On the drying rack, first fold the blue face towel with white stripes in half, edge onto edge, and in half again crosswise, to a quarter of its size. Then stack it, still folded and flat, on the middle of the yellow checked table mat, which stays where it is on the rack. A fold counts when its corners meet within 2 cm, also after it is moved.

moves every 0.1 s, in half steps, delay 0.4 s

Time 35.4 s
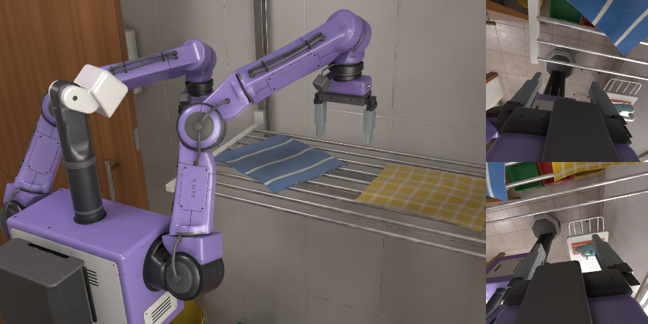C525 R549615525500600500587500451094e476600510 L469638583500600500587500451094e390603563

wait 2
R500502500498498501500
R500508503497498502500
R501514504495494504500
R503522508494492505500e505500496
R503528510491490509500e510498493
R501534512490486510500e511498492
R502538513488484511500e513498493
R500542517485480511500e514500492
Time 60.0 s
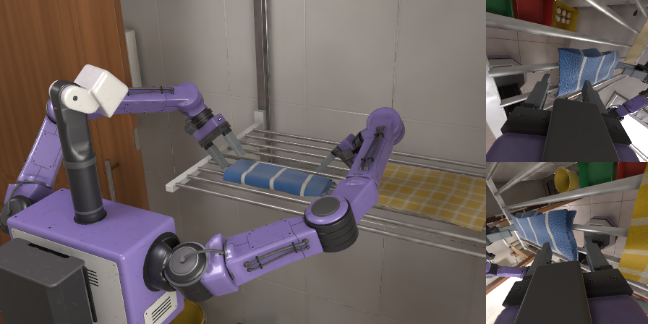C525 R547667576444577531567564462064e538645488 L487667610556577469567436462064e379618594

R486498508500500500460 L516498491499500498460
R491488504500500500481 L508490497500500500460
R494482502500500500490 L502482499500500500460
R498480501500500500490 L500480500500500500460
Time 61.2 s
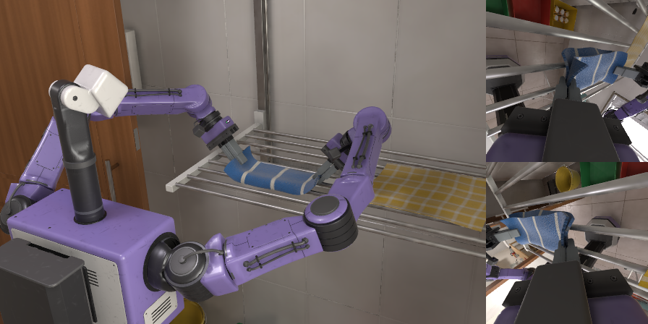C525 R541666579444577531567564462006e538644488 L492666607556577468567436462007e383618593

hold
hold
hold
hold
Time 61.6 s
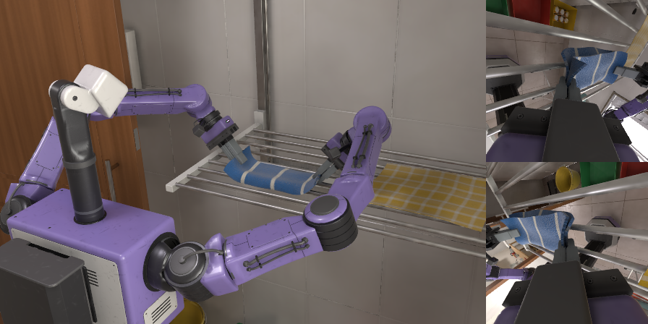C525 R541666579444577531567564462006e538644488 L492666607556577468567436462007e383618593

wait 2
R500496500
R500476500496500491500 L505502496496498495500
R500450500490498480500 L513502493495498489500
R498430501484498467500 L522502486492500486500
R497422502478500459500e466438545 L530502483492500486500
R494424502475500452500 L538502478492500486500
R494428502473500448500 L544502476492500486500
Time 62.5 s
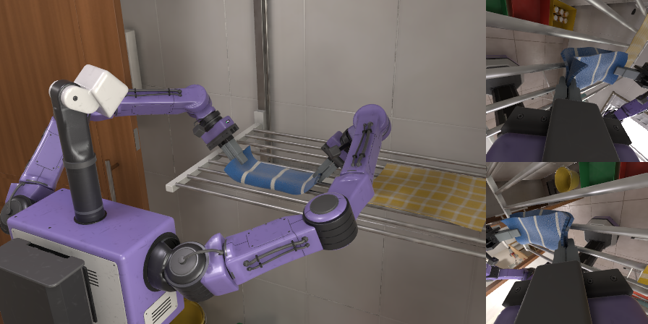C525 R541663579447580530569560461006e537642489 L493666607558575468566434463007e383619594

R489436505471500447500 L547500473492500486500
R480444510471500447500 L547500476491500484500
R466454517474500450500 L541500478492500486500
R454466526477500455500 L534500483492500486500
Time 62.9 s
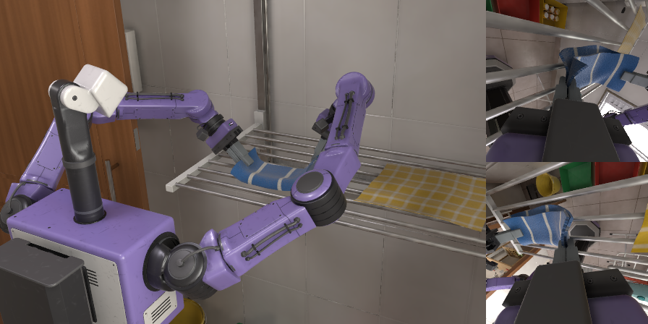C525 R541650580469593518581536455006e531631497 L498667603563569464560428466007e385621595

R445484530480500462500e445466547 L525500487493498487500
R439500532482500468500e454476543 L516500491495498489500
R436516534487500475500e462484540
R432526536489500478500e465490537 L505500496498500494500
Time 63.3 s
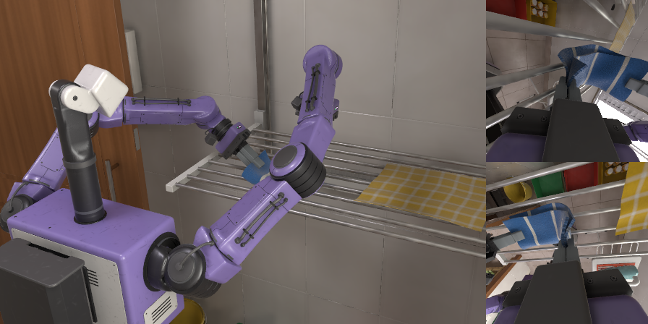C525 R536642582496600502587505451006e520621506 L506667599568562461554422469007e388624596

R434534535490500483500
R437542533492500486500
R447544529493500487500 L500498500499500498500
R456542524496500491500 L500498500500500500510
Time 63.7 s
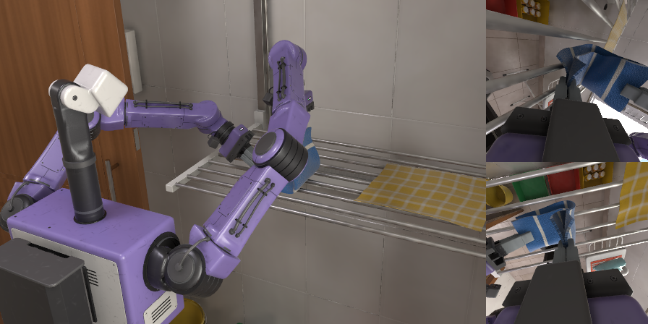C525 R526644588512599494586486451006e513617512 L508667598571558461551419472007e388625597

R468532518497500492500 L502498499500500500504
R477520512497500492500 L502496499500500500512
R485512506495500494500 L500494500
R489508505496500495500 L496492501
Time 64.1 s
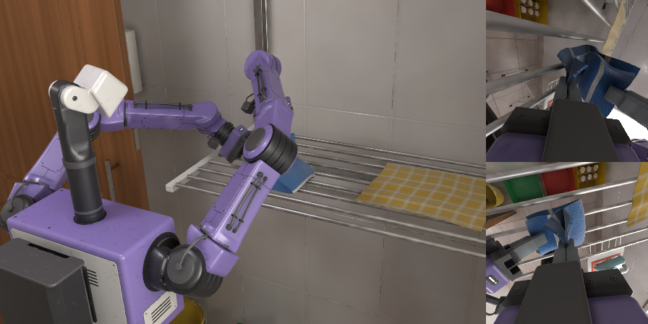C525 R517650593519598489585478452006e509617518 L508667598572557460550418472010e388626597

R491510504496500495500 L479490508503498500500
R492510506498500494500 L455488520504496502500
R492512503497500492500 L427486535508492504500
R491510504497500492500 L401482544512490506508
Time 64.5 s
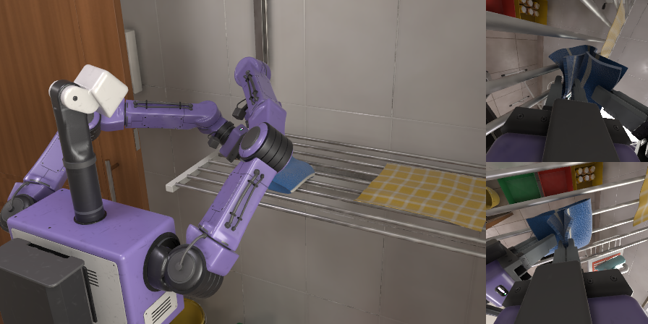C525 R514653595523597487584474453006e507617520 L508666598572557460550418472022e388626597

R488512504493500487500e489504515 L378474539517488513500
R488512504489500481500 L361464526522490521506e391434458
R488516504485500472500 L341454506527492530500e386426434
R489516505481500464500 L321448491528494539507
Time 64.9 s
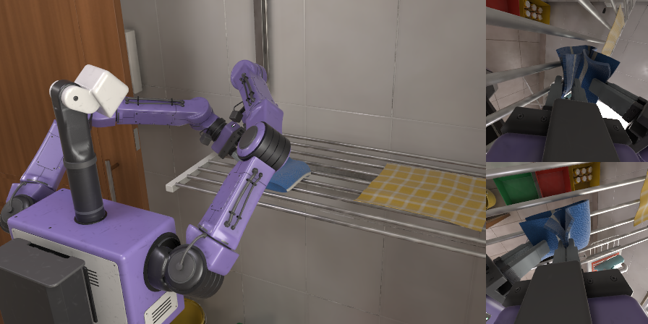C525 R513655596526596486583470453006e506617521 L498664603572560465553420471030e379621597

R489518505478500456500 L294444478523500545500e370448416
R487520507475500452500 L273444472513506549507e357490448
R487522507473500448500e408502547 L269446467506512553500e359532486
R487524509471500447500e403508547 L281452470504512554510e378552509
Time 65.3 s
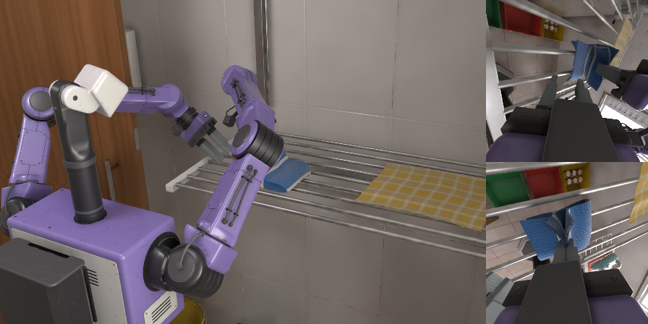C525 R511658597538590478578456456006e501617526 L474657606565573478564433464043e360610589

R489522508474500450500e411516544 L326458480510508552500e421542507
R490520507478500459510 L376464488516504546500e462520498
R497514502486500473504 L433476492513502532500e488502494
R502506499492500486507
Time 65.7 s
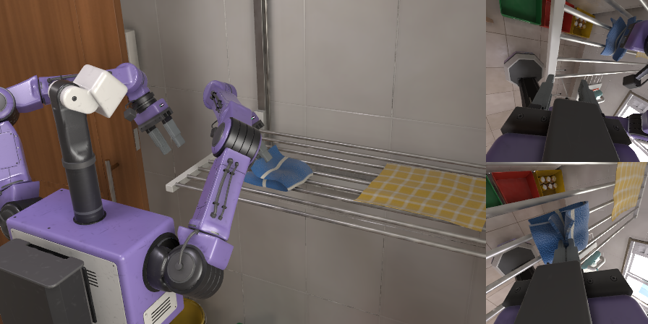C525 R508662598561572466562430464006e488618533 L437648601542589481578454457060e336611583

R503500498
R497496502500500500510 L497498500
R483492510503500508500
R466486517509498516504
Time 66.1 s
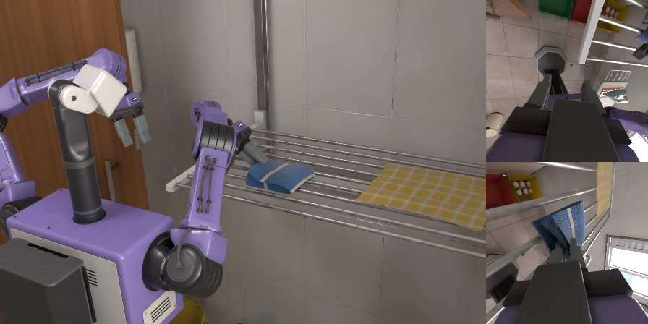C525 R507664598573555459548417472012e479621539 L421644600524596487584473453060e331614583

R453482524513498525500
R450480526517500530525
R462478520515500528500
R479478512513500525525
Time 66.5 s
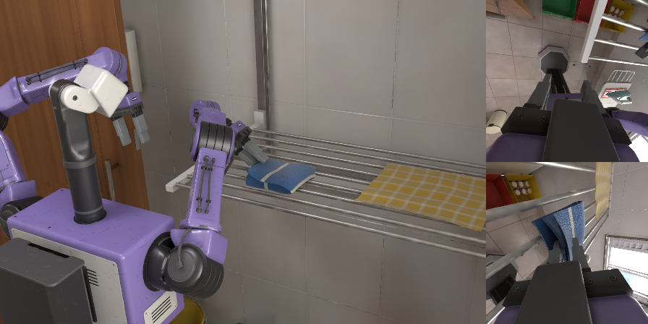C525 R505663600571558460550418471026e477621539 L421643600523597487584474453060e331613583

R491476504511500519500
R498476501509500516500
R500480500
hold
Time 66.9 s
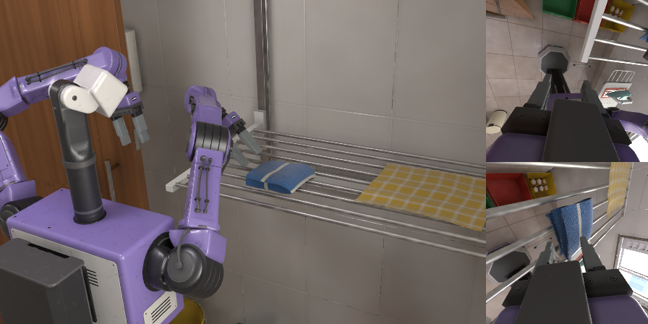C525 R498660603561571466562430465076e476621539 L421643600522597487584474453060e331613583

hold
R500500500
hold
hold
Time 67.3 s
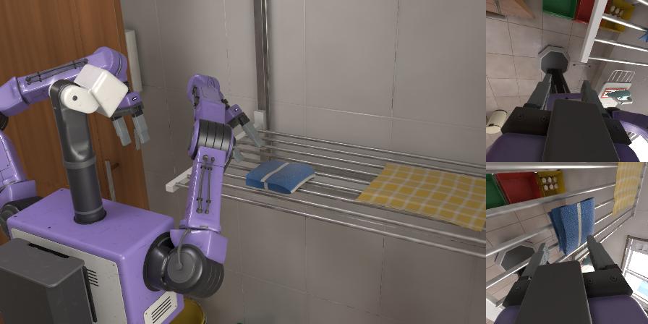C525 R498656603556577469567436462076e477619537 L421643600522597487584474453060e331613583

hold
hold
L499500498
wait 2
L502500499
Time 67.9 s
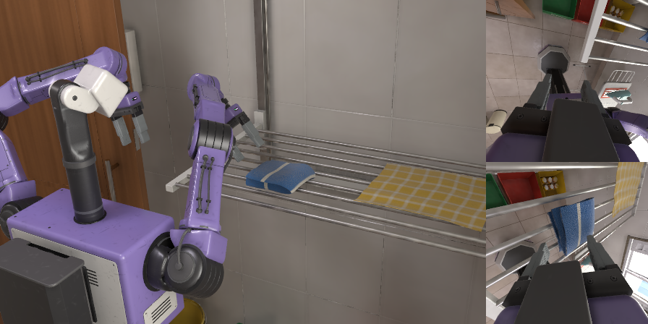C525 R498656604556577469567436462076e477619537 L421643600522597487584474453060e331613583

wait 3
R513526493e525500494
R526550484500500500497e546498489
R536564479e557496483
R541558478e553496484 L502500499
R539542479500500503500e547496483
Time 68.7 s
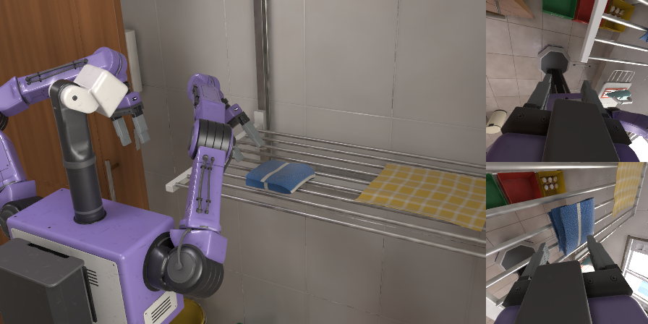C525 R499657603556577469567436462076e478619537 L421643600522597487584474453060e332613583

R535530480e542496482
R529518482504500505500e539496482
R526512484505500506471e538496480
R521504488507500513500
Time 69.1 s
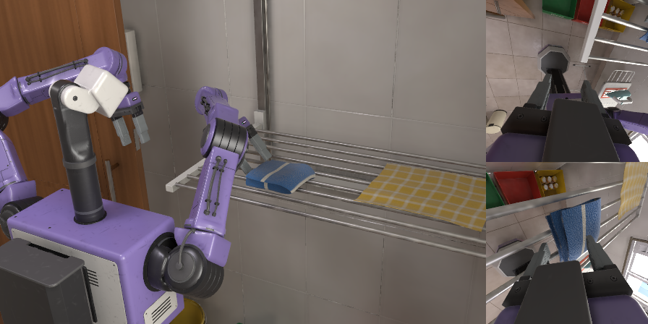C525 R505667600556577469567436462073e487619534 L421643600522597487584474453060e331613583

R517498490509500516477
R511490495510500517500
R505484496509500516490
R503482500507500513490
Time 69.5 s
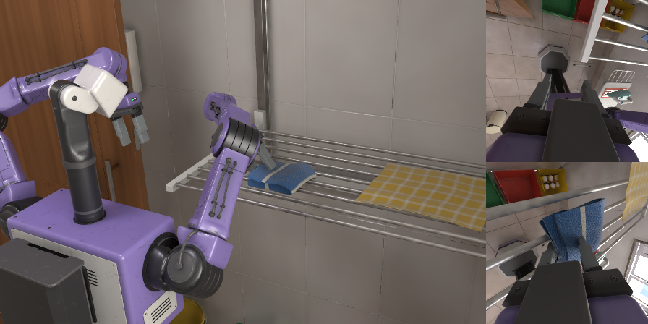C525 R509669597554579470569438461044e492618532 L421644600523597487584474453060e331613583

R501482502504500512492
R500488503503500508493
R498492501501500504494
R499498498500500500494
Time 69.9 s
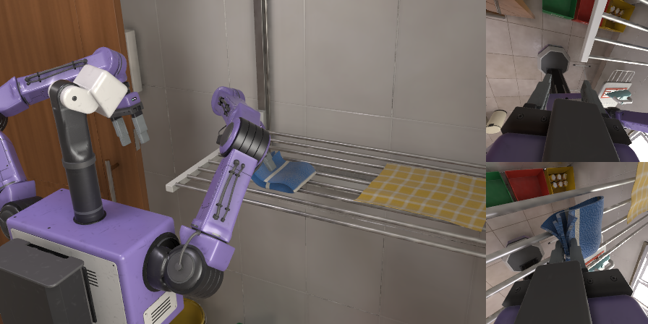C525 R511667596546585475574447458015e497617527 L421643599522597487584474453060e331613583

R500498500500500500494
R500500500
hold
hold
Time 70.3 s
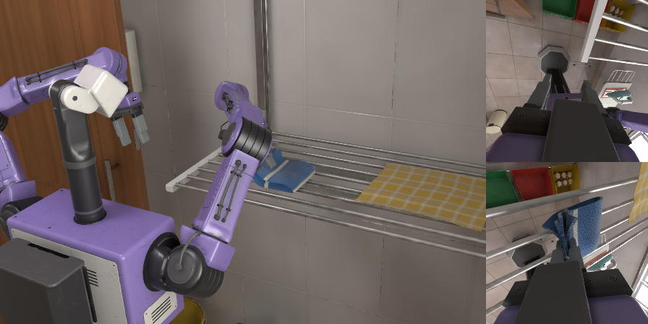C525 R510665596543587476576450457013e497616527 L421643599522597487584474453060e331613583

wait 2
R505472496492500486500
R513444493486500473500
R520424490480500462500
R528422485477500458500
R544424476476500456500e443486507
R563430467474500454500e453484499
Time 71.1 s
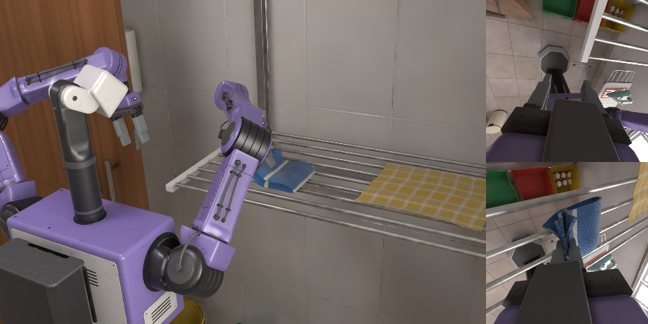C525 R511663596546585474574447458012e494615527 L421643599522597487584474453060e331613583

R584440459474500454500
R599452453477500458500
R617468453480500462500
R632484454483500470500e569502473
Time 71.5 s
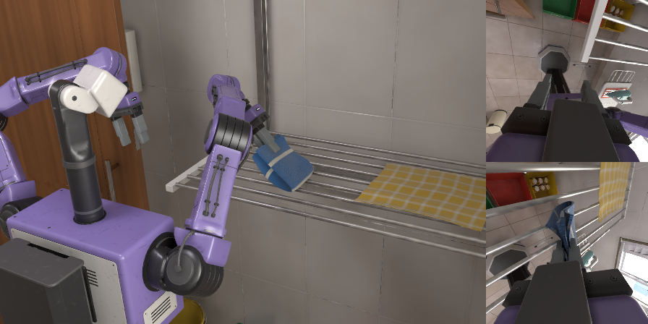C525 R515652594561571465562430465012e487614529 L421644600522597487584474453060e331613583

R654494458487500475500e592518473
R672500462488498479500e606532476
R685502466489498481500e607546477
R690502466490498483500e603556482
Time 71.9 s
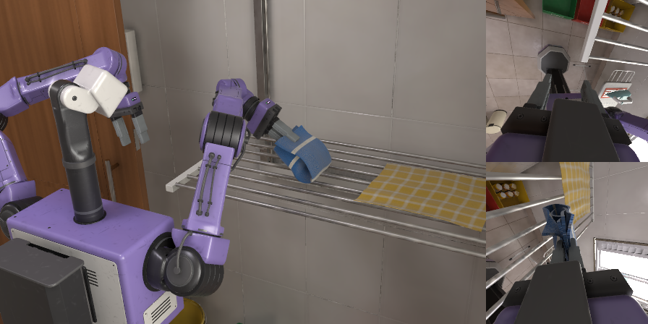C525 R533643586576548457542412476012e489611525 L421643600523597487584474453060e331613583

R684500468492500481500e593562485
R674500468493500483500e577564491
R653500469492498486500
R630502468493498487500
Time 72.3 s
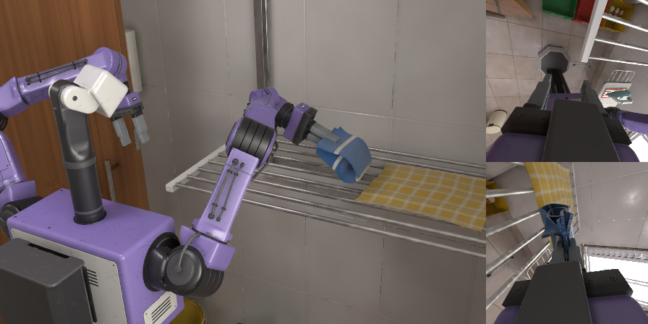C525 R561643579581537454532407482012e506618521 L421643600522597487584474453060e331613583

R600502468
R578506468497498492500
R561512471497498492500
R550518474e524516485
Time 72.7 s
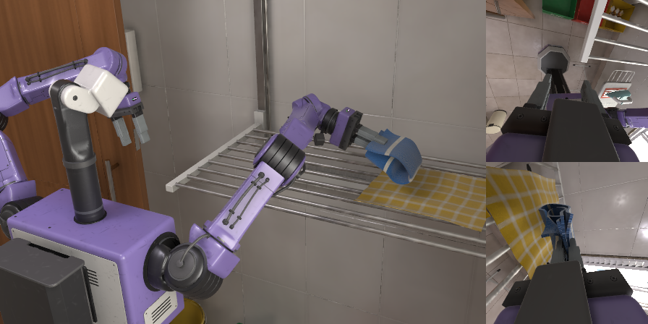C525 R589643574583529452525404486011e517627520 L421644600522597487584474453060e331613583

R539522479496500495500
R532524482498500497500
R519518489
hold
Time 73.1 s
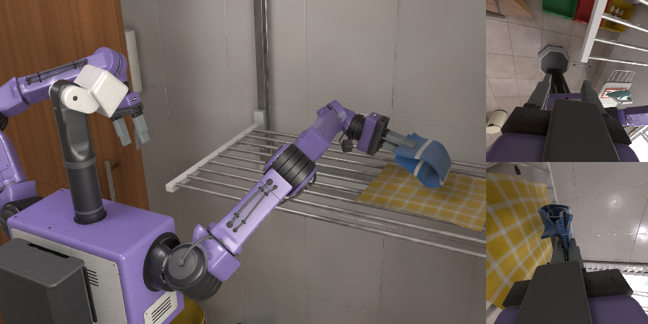C525 R602645568584524452521403488011e521630518 L421643599522597487584474453060e331613583

hold
hold
R498498501498500497500
hold
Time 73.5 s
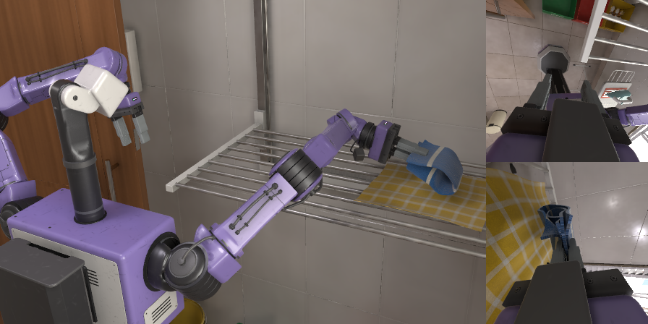C525 R607648565585523452520403489011e523632517 L421643600522597487584474453060e331613583

hold
hold
hold
R500522500
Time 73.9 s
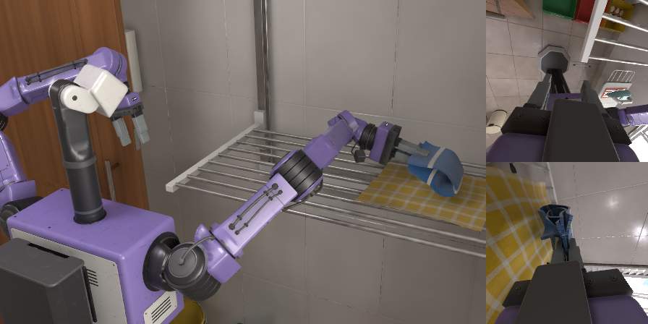C525 R607648565585522452520403489011e523632517 L421643600522597487584474453060e331613583

R500544500502500499500
R498556501
R498554501501500502500
R497544502505500506500
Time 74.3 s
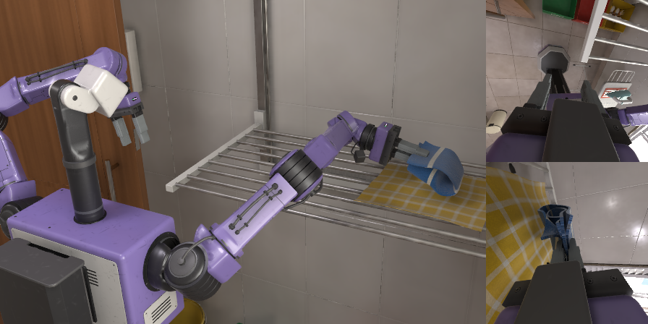C525 R607649566585522452519402490011e523632517 L421643600522597487584474453060e331613583

R496534501505500511500
R496524501507500513500
R496518501507500513510
R498512501506500508504
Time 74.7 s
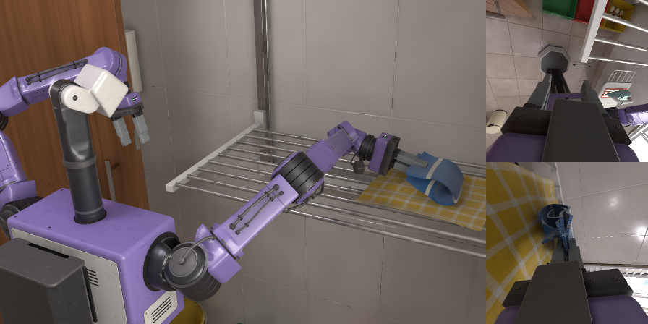C525 R607658566585524452521403488011e524634517 L421644600522597487584474453060e331613583

R500506500504500505508e505506496
Re505506496
hold
hold
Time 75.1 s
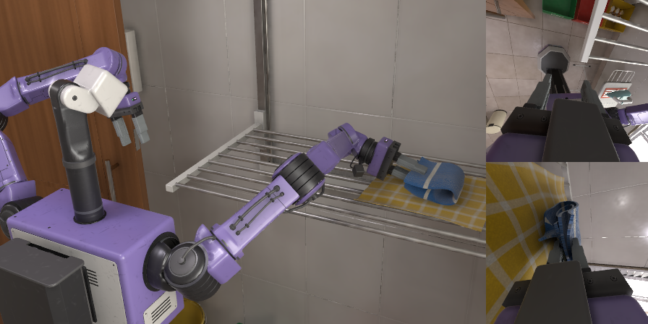C525 R606661566583531453527405485016e524634517 L421643599522597487584474453060e331613583

hold
hold
hold
hold
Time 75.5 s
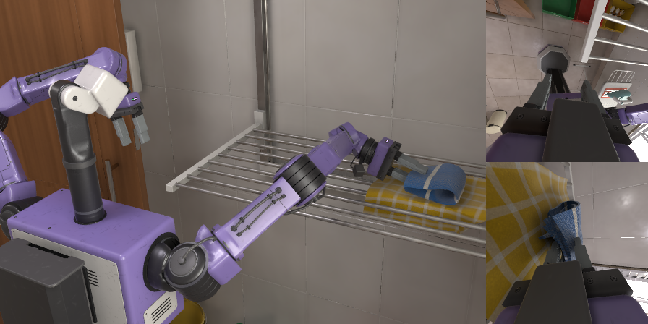C525 R606662566583532454528405484030e525635516 L421643600522597487584474453060e331613583

hold
hold
hold
hold
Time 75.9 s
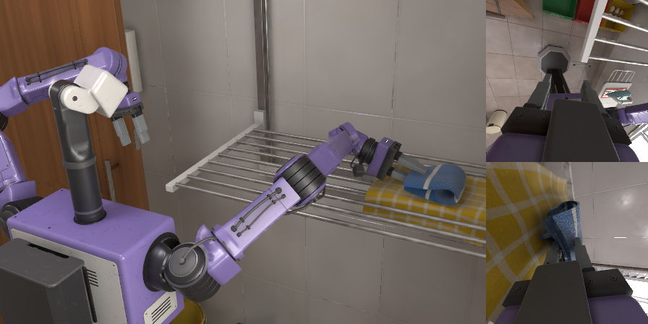C525 R606662566583532454528405484030e525635516 L421643600522597487584474453060e331613583

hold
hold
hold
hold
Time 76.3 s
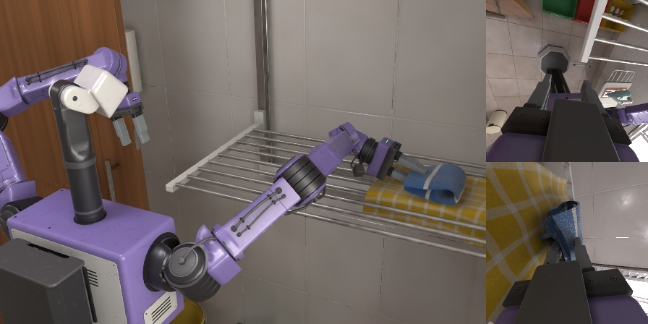C525 R606662566583532454528405484030e525635516 L421643600522597487584474453060e331613583

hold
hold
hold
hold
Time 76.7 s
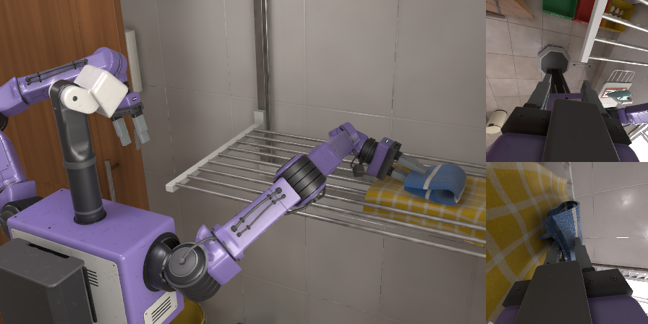C525 R606662566583532454528405484030e525635516 L421643600522597487584474453060e331613583

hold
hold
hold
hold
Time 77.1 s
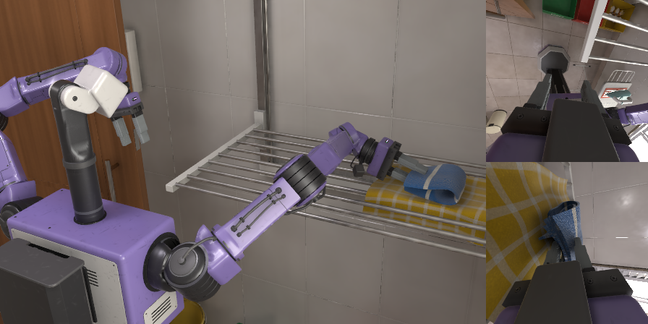C525 R606662566583532454528405484030e525635516 L421643600522597487584474453060e331613583

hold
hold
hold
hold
